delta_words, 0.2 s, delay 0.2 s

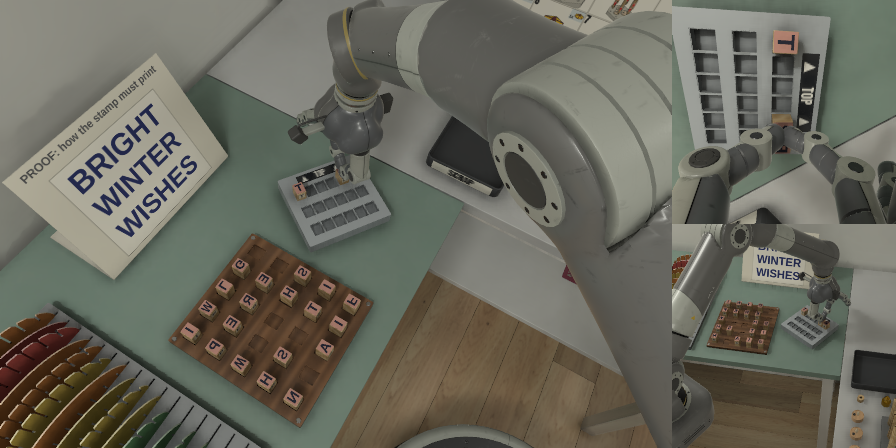R 45 691 509, -3 100 6, -42 -7 90, 0, tips 0 -11 175, 30 111 167, 0 7 177, -30 109 169. Camera 749, 4 87 49, 100 -5 0

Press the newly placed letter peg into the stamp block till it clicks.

R left 7 up 12 near 8 ccw 1 open 22t500486500i500513490m500515500r500515488
